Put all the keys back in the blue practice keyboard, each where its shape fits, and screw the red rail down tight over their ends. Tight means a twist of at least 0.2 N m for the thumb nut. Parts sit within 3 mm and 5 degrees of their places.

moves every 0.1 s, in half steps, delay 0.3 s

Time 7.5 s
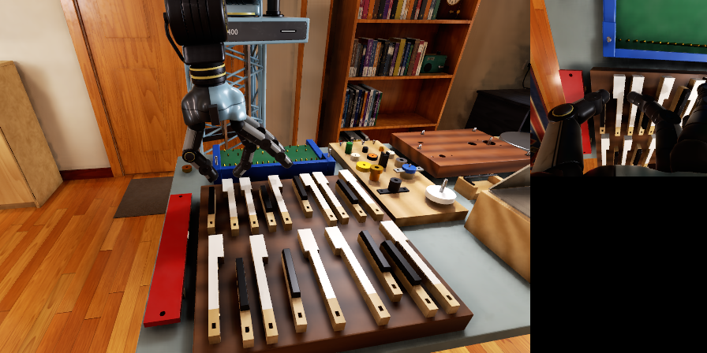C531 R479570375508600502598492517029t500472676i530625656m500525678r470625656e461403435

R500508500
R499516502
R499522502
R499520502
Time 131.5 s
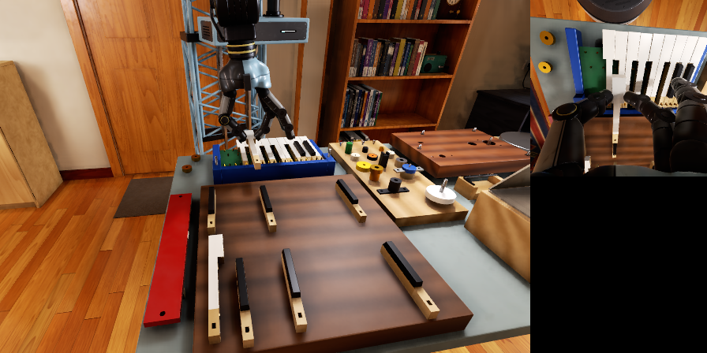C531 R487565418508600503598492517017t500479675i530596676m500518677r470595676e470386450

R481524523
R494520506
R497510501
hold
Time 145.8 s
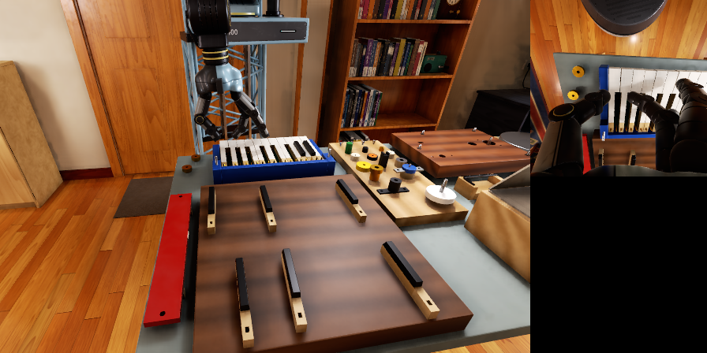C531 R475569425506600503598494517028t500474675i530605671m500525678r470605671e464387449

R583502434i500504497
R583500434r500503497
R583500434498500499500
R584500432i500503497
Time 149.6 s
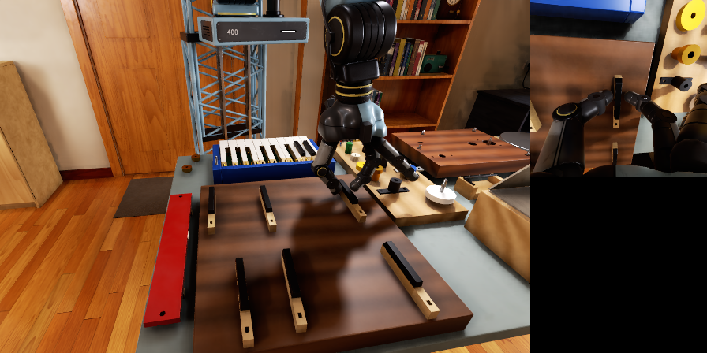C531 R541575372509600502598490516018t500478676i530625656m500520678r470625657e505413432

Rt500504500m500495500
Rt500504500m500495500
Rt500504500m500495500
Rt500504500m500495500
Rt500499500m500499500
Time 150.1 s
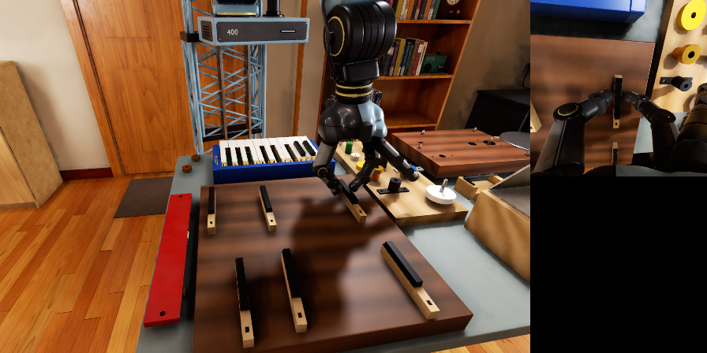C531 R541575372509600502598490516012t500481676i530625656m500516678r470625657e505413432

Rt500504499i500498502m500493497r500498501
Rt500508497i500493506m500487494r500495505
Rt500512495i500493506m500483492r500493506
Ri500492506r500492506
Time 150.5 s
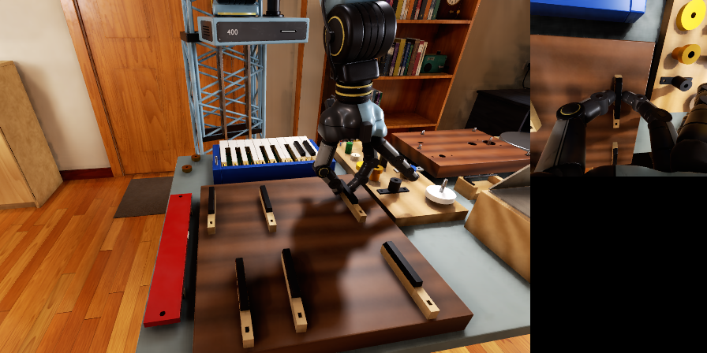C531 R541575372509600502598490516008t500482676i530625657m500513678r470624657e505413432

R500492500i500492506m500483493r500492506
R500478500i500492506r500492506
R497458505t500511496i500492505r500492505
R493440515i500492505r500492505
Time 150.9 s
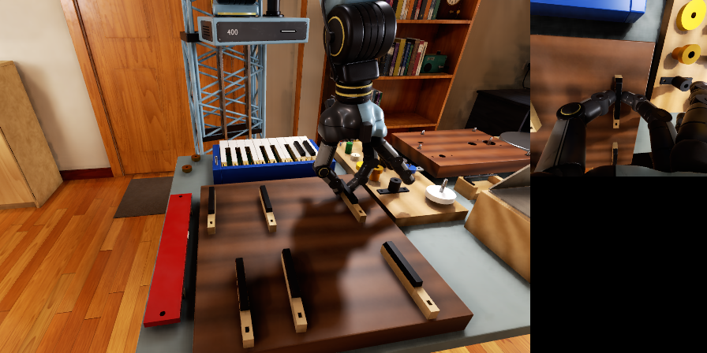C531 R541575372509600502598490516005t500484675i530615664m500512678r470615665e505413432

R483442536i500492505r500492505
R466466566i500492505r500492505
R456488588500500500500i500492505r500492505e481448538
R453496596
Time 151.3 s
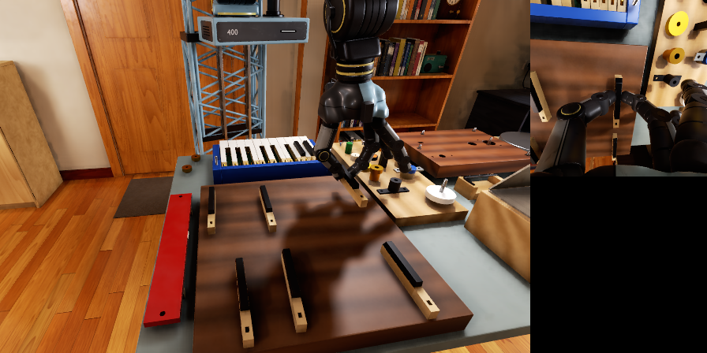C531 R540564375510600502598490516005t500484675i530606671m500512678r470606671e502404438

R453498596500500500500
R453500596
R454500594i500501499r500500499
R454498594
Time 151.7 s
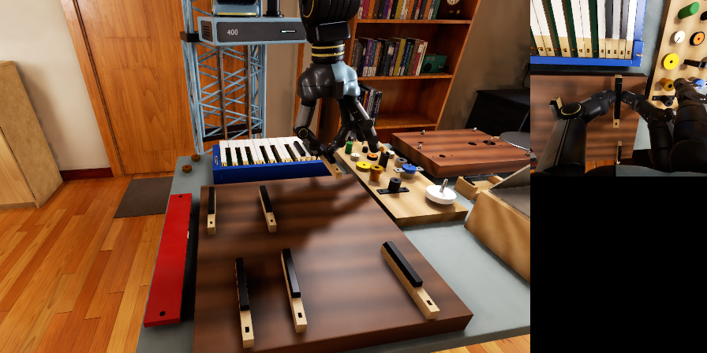C531 R532562392510600501598490516005t500484676i530598675m500512678r470599675e499396444

R456500590i500500499r500499500
R459506585500500500500i500498501r500497501
R469516563i500497501
R484524534
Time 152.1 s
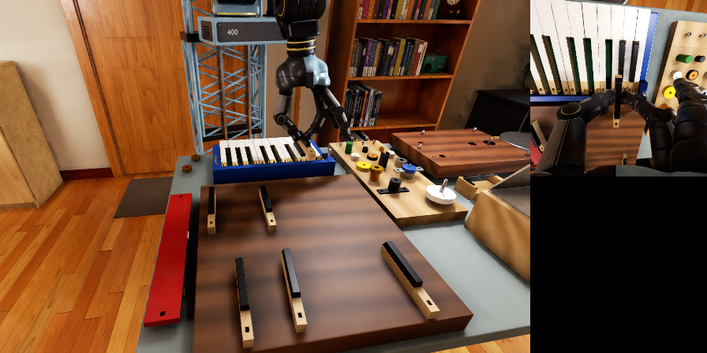C531 R522562412510599501598490517005t500484676i530598675m500512678r470598675e493388450

R494524510
R499516502
R500506500
hold
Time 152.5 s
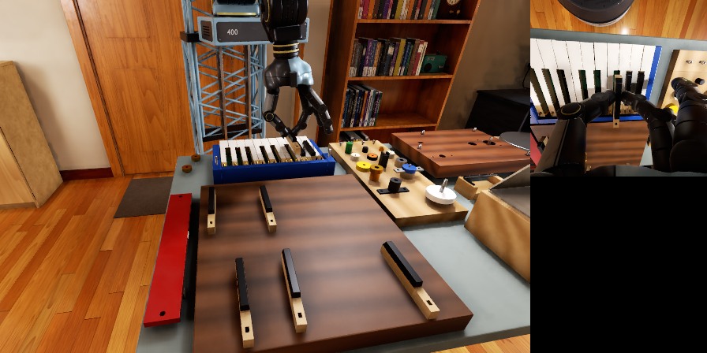C531 R516566423510599500598490517005t500484676i530595676m500512678r470595676e490386451

hold
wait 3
R500504500503500502500
R502508501505500503500
R502512501
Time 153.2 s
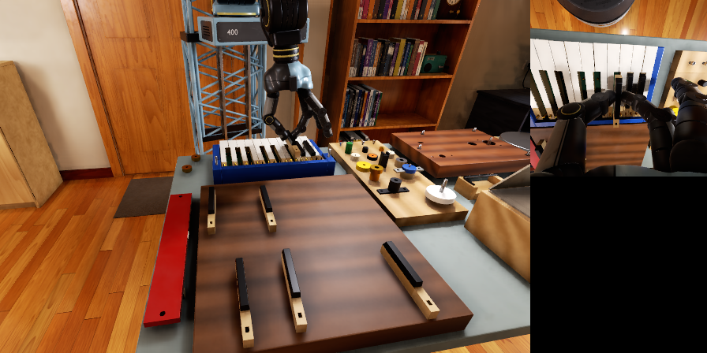C531 R516568423510600501598490517005t500484676i530595676m500512678r470595676e490388449

R500514500
R499512497
R500510496
R501510498
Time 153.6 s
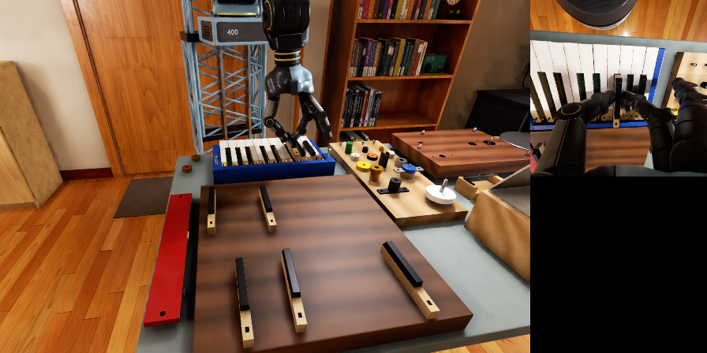C531 R516570424509600503598491516005t500484676i530595676m500512678r470595676e492390447

R500512500
hold
hold
hold
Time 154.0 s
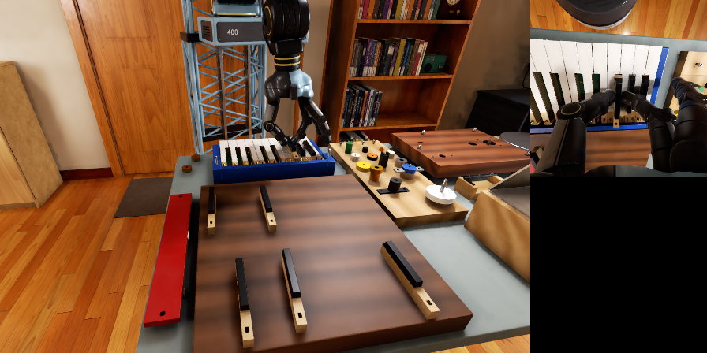C531 R516572423509600503598491516005t500484676i530595676m500512678r470595676e493392446

hold
R500498500
R502496501
hold
R503500499
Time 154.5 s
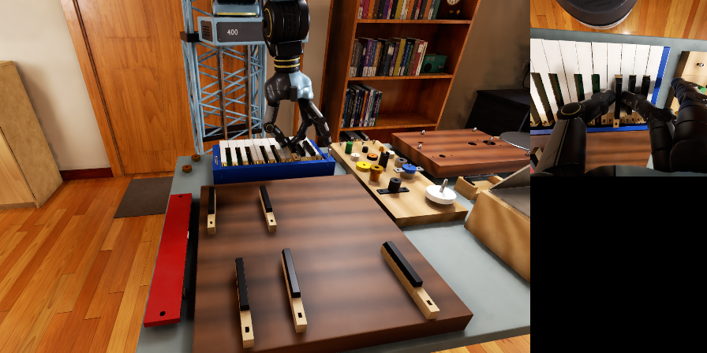C531 R516573423509600503598491516005t500484676i530595676m500512678r470595676e493392445

hold
R500502500
R500502500
hold
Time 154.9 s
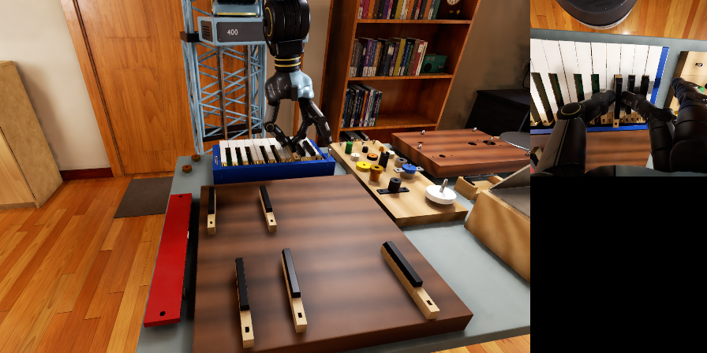C531 R517572423509600503598491516005t500484676i530595676m500512678r470595676e493392446

hold
hold
Rt500506498m500492497
Rt500501500m500499500
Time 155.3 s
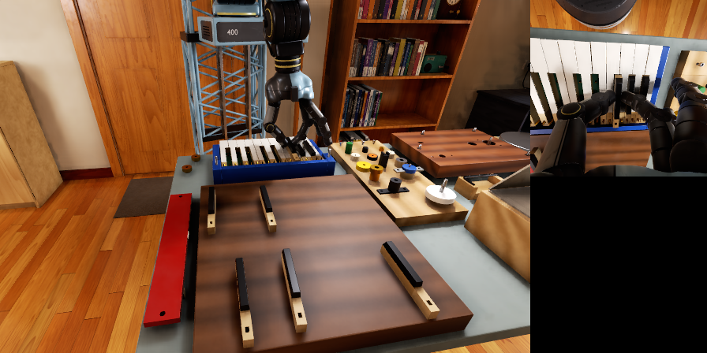C531 R517573423509600503598491516005t500484676i530595676m500512678r470595676e493392445

Rt500499500m500501500
hold
Rt500499499m500500499
Rt500499499m500501499
Rt500495500m500504500
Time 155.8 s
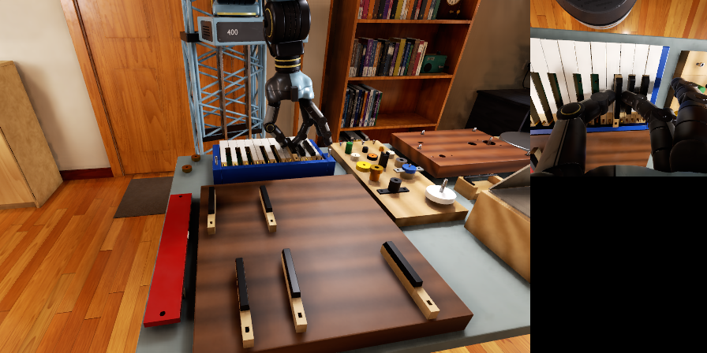C531 R517573423509600503598491516008t500483676i530595676m500514679r470595676e493392445

Rt500495500m500504500
Rt500497500i500511494m500504500r500511494
Ri500512494r500512494
R500492500t500501500m500503500
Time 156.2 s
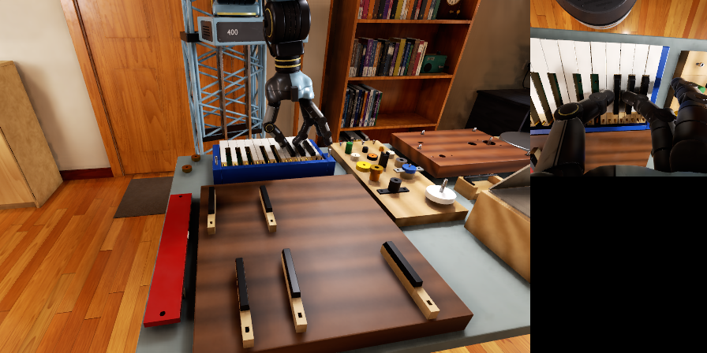C531 R517573423509600503598491516014t500479676i530595676m500517678r470595676e493392445

R500476500
R507468481i500507495r500507495
R518474443i500512492m500500501r500512492e507494507
R529486415i500513490m500499500r500513491e514512492
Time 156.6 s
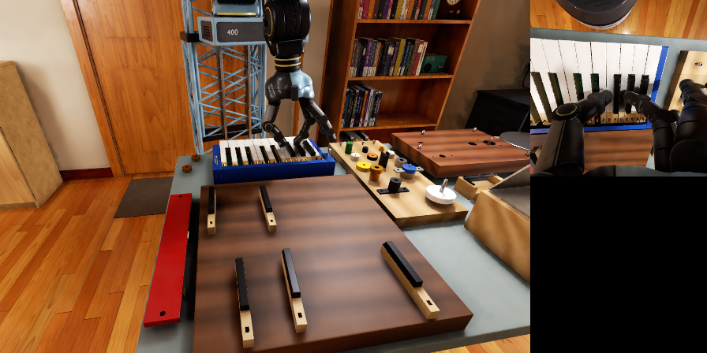C531 R517571423509600503598491516018t500478675i530607670m500520678r470606670e493391447

R533494400t500499500i500510492m500499500r500510493e515524479
R535498397i500507495r500507494e515532472
R536500395e516536470
R535502397498500499500i500503498r500503497e516540470
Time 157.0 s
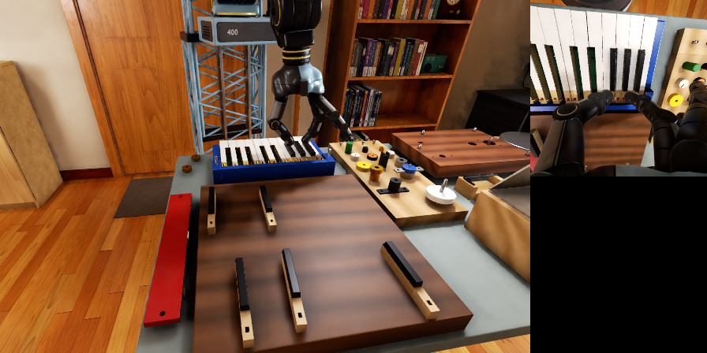C531 R522567407508600503598491516018t500479675i530620661m500520678r470620661e495392446

R533502396
R533500396
R535502397
R535500397
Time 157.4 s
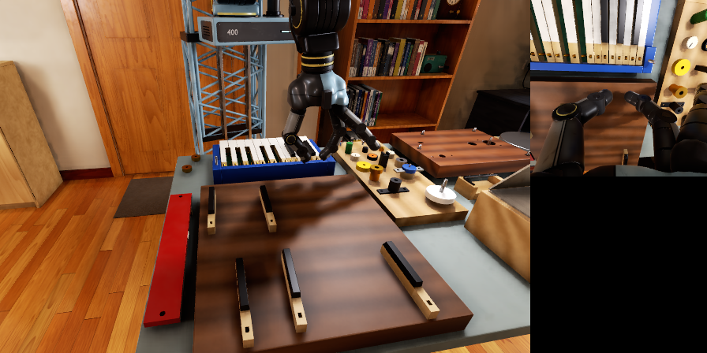C531 R529567388509600503598491517018t500478676i530625657m500520678r470624657e497398441

R535500397
R535500397
R534502399497500498500
R535502397
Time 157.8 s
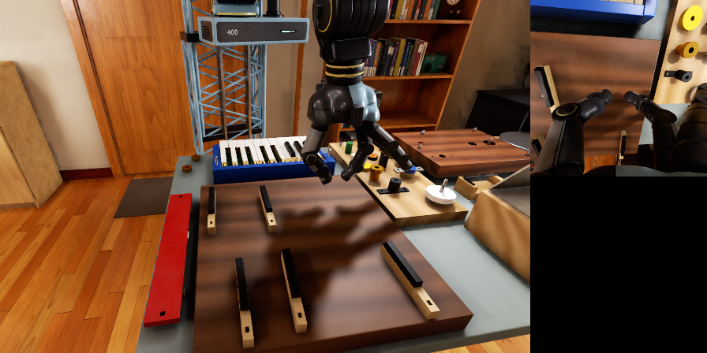C531 R537567363509600503598491516018t500478676i530625657m500520678r470624657e501412432

R533500396e524576468
R534502399
R533504403
R525508421
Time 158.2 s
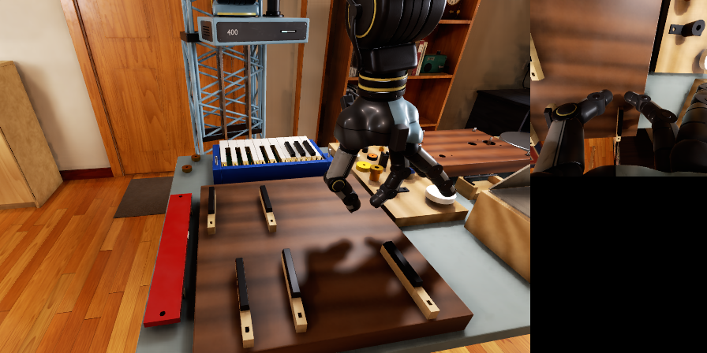C531 R543567344509600503598490517018t500478676i530625657m500520678r470624657e503423426

R516516451
R507518476
hold
hold
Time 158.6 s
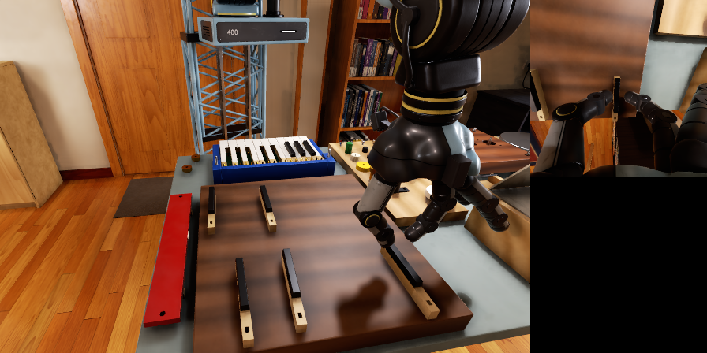C531 R549568326509600503598490516018t500478676i530625657m500520678r470624657e508442420

hold
hold
hold
R499484502
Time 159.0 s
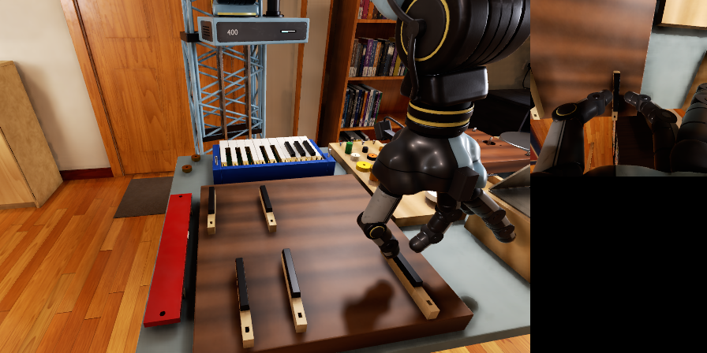C531 R550570324509600502598490517018t500478676i530625657m500520678r470624657e509447418

R498468508
R488468535
R478480566
R471488590
R467492600
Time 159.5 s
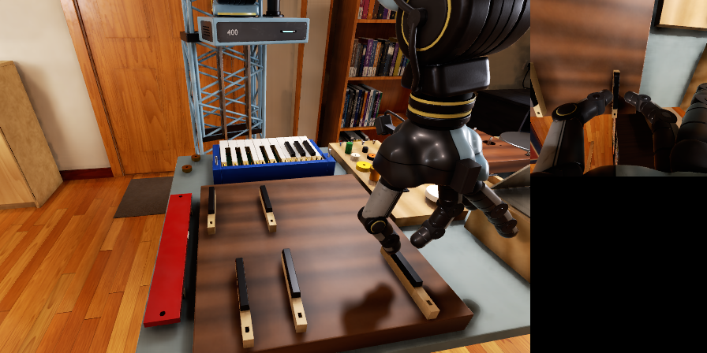C531 R550566324510600502598490517018t500478676i530625657m500520678r470624657e508443419

R465498603
R465498603
R464498605
R464498605
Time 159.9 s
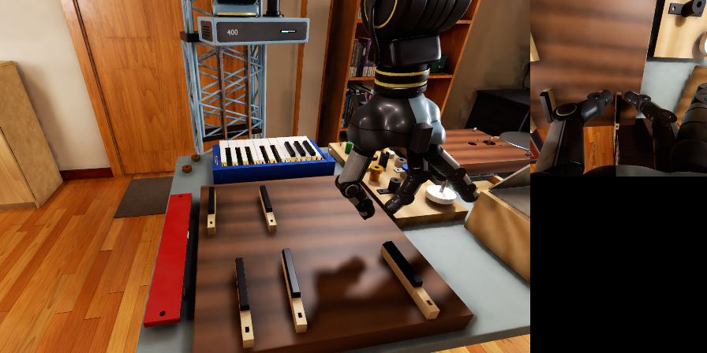C531 R544564341510600501598490517018t500478676i530625657m500520678r470624657e504424426

R465500603
R465498603502500501500e491446537
R465498603
R467498604
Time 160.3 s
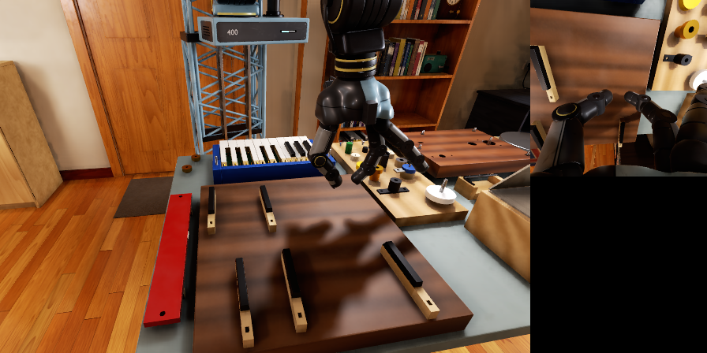C531 R536564364510600501598490517018t500478676i530625657m500520678r470624657e500409434

R465500603
R463500602
R465500603
R467498604
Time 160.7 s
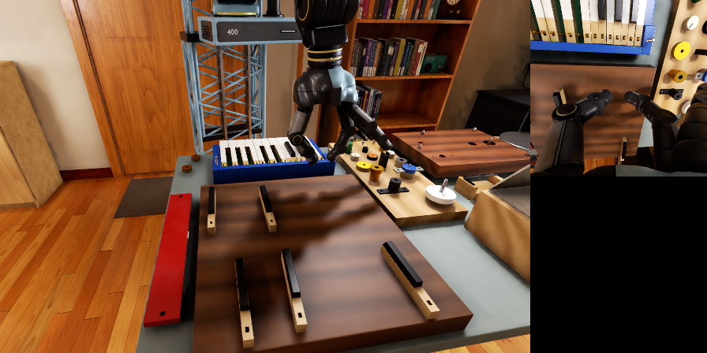C531 R529564386510600501598490517018t500478676i530625657m500520678r470624657e497397441

R466500601
R467502597
R476508570
R488516539
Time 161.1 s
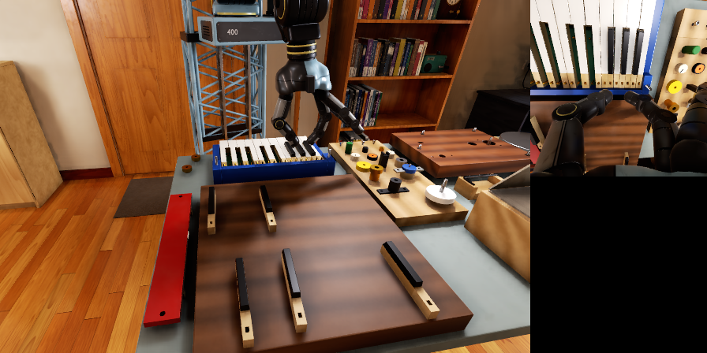C531 R522564408510600501598490517018t500478676i530625657m500520678r470624657e493389448

R495516516
hold
hold
hold
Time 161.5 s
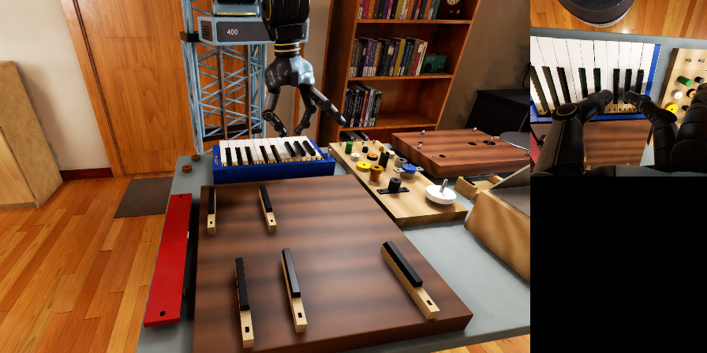C531 R516566423510600501598490517018t500478676i530625657m500520678r470624657e491387450

hold
R506500483
R512500461
R523502432
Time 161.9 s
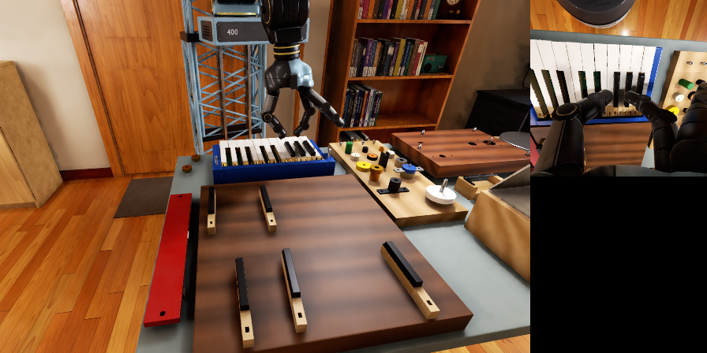C531 R516566423509600502598490517018t500478676i530625657m500520678r470624657e491387450

R530502408e520526479
R535500393
R538500392
R536500391
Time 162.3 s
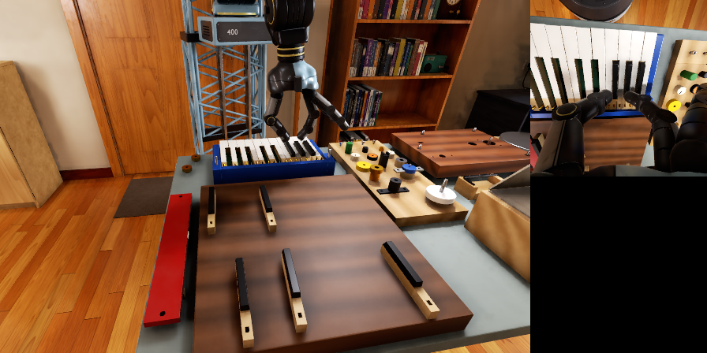C531 R519566416509600502598490517018t500478676i530625657m500520678r470624657e492389448

R536502391
R536502391
R536500391
R536500391e523550467
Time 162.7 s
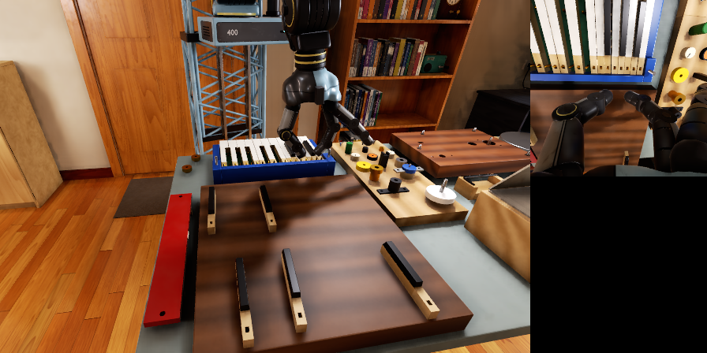C531 R527566393509600502598490517018t500478676i530625657m500520678r470624657e496397442

R536500391e524556465
R536502391e521562466
R536502391
R535500393
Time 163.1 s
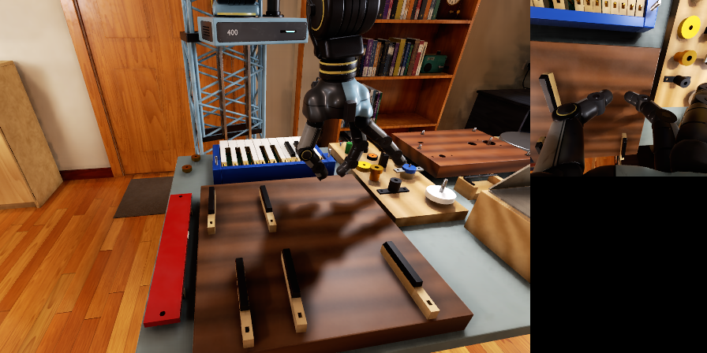C531 R535566366509600503598491517018t500478676i530625657m500520678r470624657e501411432

R535500393
R534502399
R532504405
R525510429
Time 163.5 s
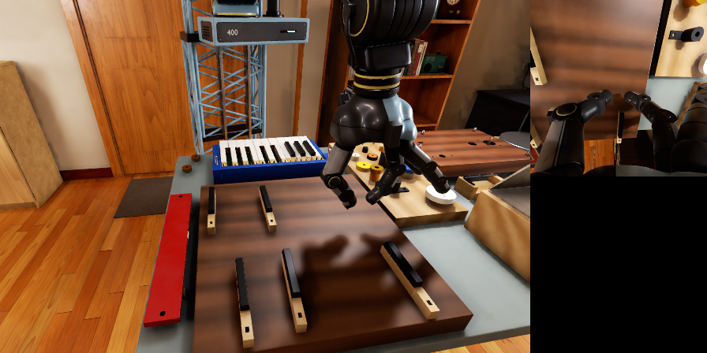C531 R543566343509600503598491516018t500478676i530625657m500520678r470624657e505427424

R514518457
R506516483
hold
R500500500
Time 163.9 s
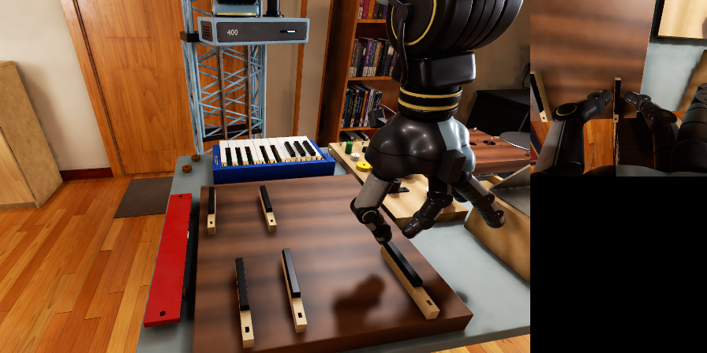C531 R549567327509600503598491516018t500478676i530625657m500520678r470624657e508442419

hold
hold
R500506500
R501514498
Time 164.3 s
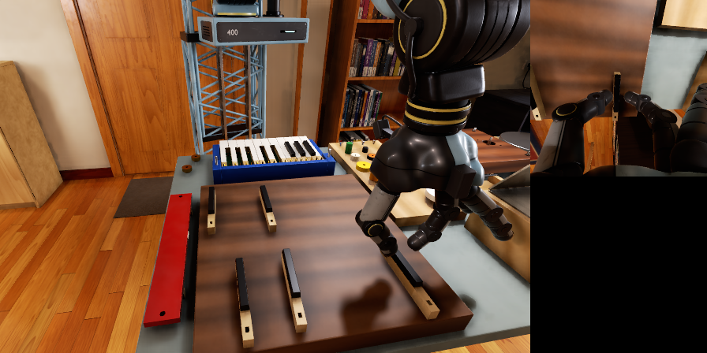C531 R550569325509600502598491516018t500478676i530625657m500520678r470624657e508445419

R501522498
R500522500
R499518502
R498512499
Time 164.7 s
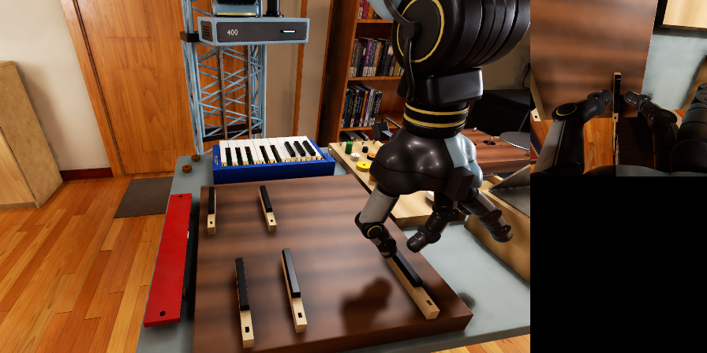C531 R550571324509600502598491516018t500478676i530625657m500520678r470624657e508446418

hold
R500500500
hold
hold
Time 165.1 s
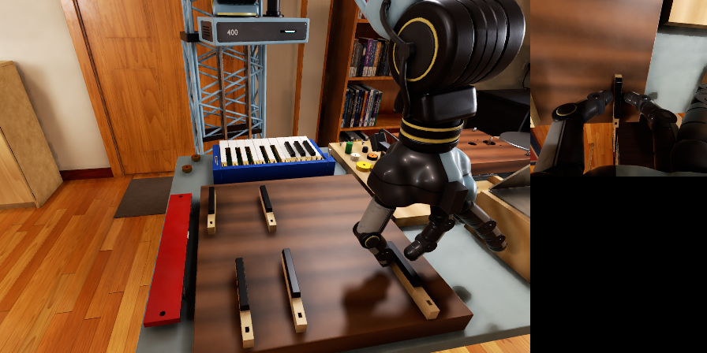C531 R549575324509600502598491516018t500478676i530625657m500520678r470624657e508449418

Rt500501500m500498500
Rt500504500m500495500
hold
Rt500504500m500495500
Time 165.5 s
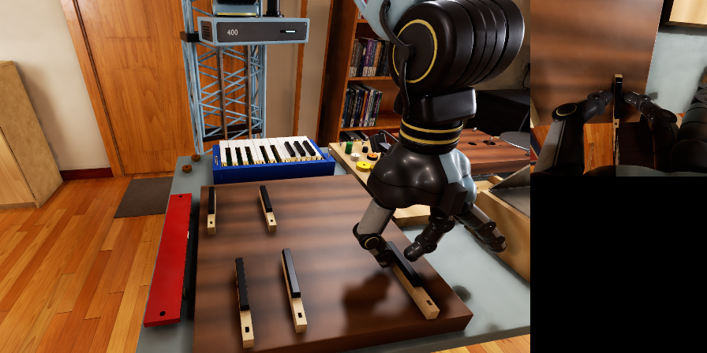C531 R550575324509600502598491516018t500478676i530625657m500519678r470624657e508449418

Rt500504500m500495500
Rt500504500m500495500
R500498500t500499500m500498499
R500486500t500504498i500498501m500492496r500498502
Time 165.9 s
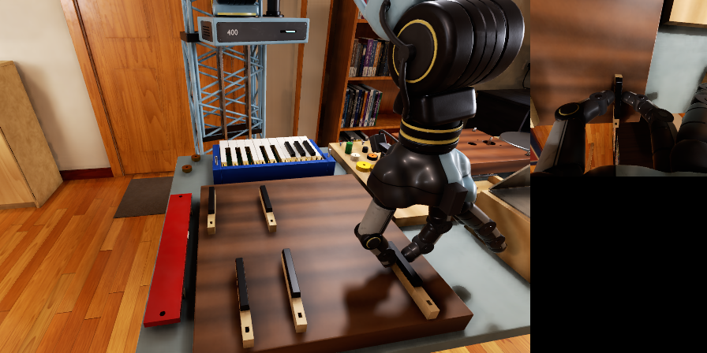C531 R550575324509600502598491516009t500482675i530625657m500515678r470624657e508449418

R499470502t500508496i500494505m500486493r500494505
R494446513t500511495i500493506m500484492r500493506
R488436528i500492506r500492506
R477450554i500492506m500485494r500492506
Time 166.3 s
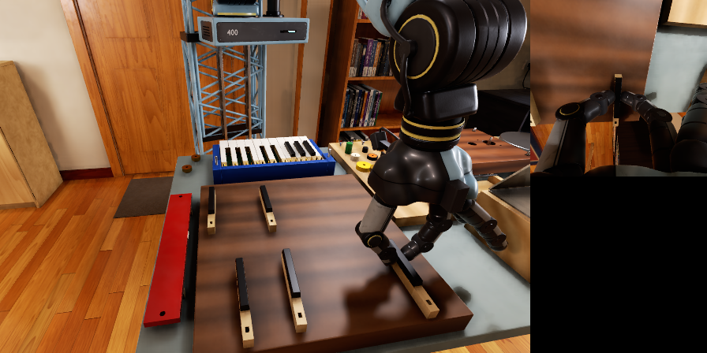C531 R549572324509600502598491516006t500483675i530622659m500512677r470622659e508447418

R466478578i500492506r500492506
R460494593i500492505r500492505e481410535
R457496598i500492505r500492505e481416538
R456498599i500492505r500492505
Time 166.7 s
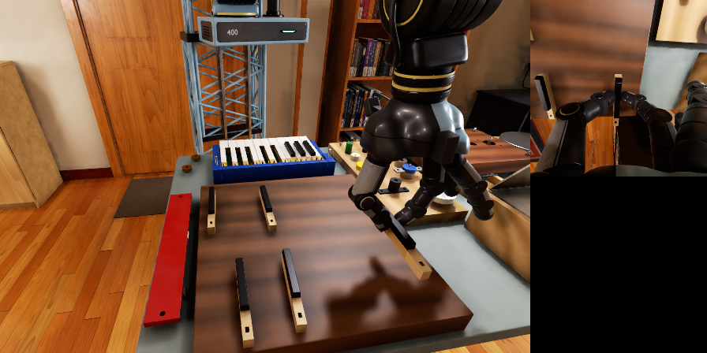C531 R545563335509600501598491517005t500483675i530613667m500512677r470613666e504429423

R454500598i500492505r500492505
R456498599i500493504r500492504
R457498600
R457498600500500500500r500495502
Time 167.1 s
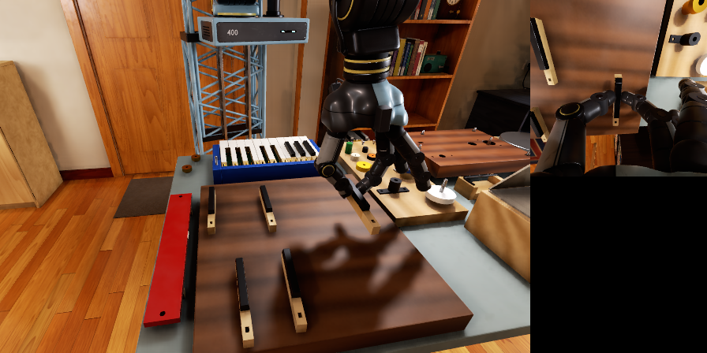C531 R537562353510600501598490516005t500483675i530604672m500512677r470604672e501416430

R456500599
R456498599
R456498599
R456498599
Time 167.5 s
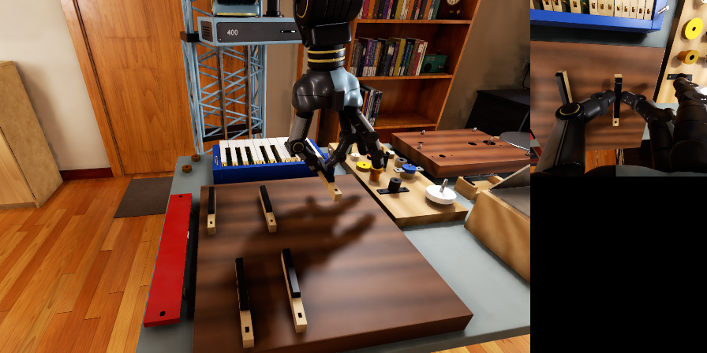C531 R527562374510600500598490517005t500483675i530599675m500512677r470597675e495402437

R456500599e483462532
R456500599
R458500599
R459502594
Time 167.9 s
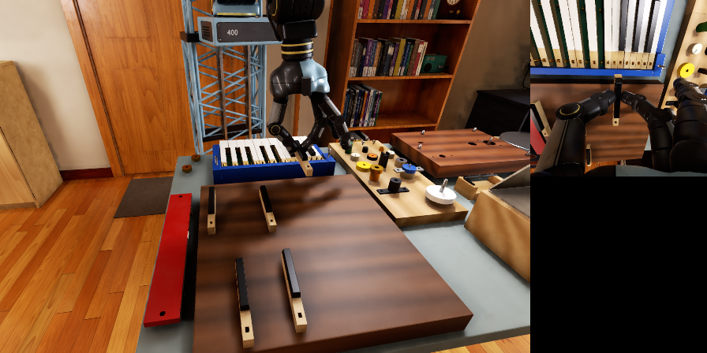C531 R516562398510600500598490517005t500483675i530599675m500512677r470596676e489391446

R462506585
R474516557
R488528528
R498526508
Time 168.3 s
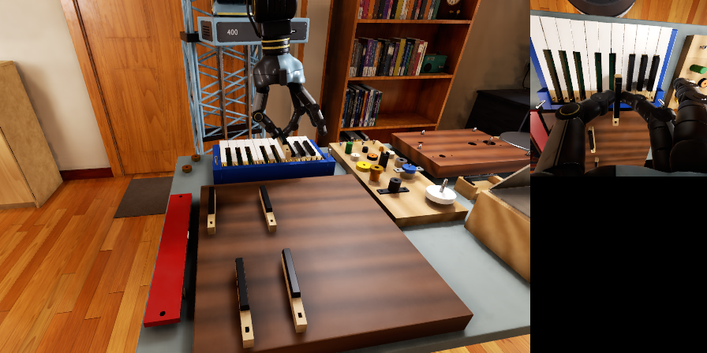C531 R509563416510600500598490517005t500483675i530599675m500512677r470596676e485386451

R500514500
hold
hold
hold
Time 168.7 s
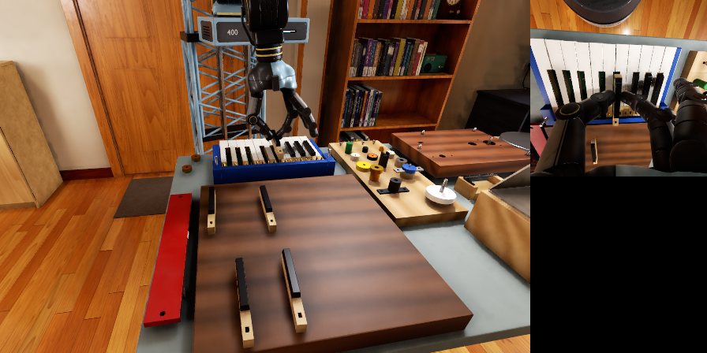C531 R506567422510600501598490517005t500483675i530599675m500512677r470596676e483387449

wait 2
R500504500497498501500
R500510500496498500500
R501514503496500500500
R500514500
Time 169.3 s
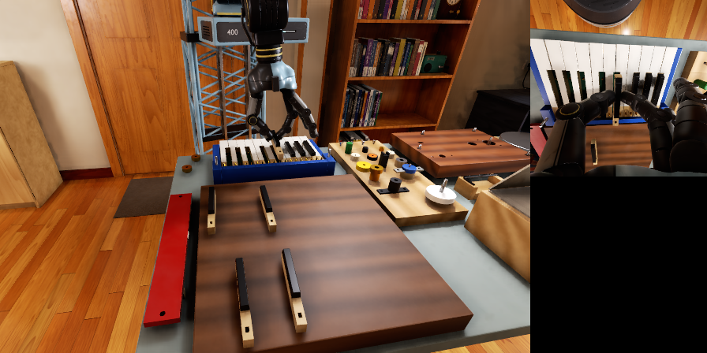C531 R506568422510600501598490517005t500483675i530599675m500512677r470596676e484388448

R501510498
R500508496
R499512497
R500514500
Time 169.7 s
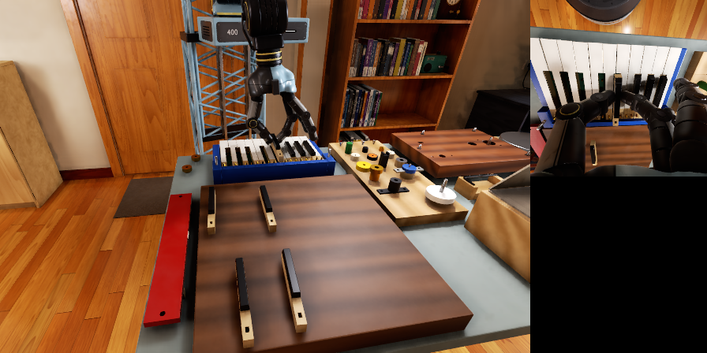C531 R506570422510600498598491517005t500483675i530599675m500512677r470596676e485390446

R500514500
R500510500
R500506500
hold
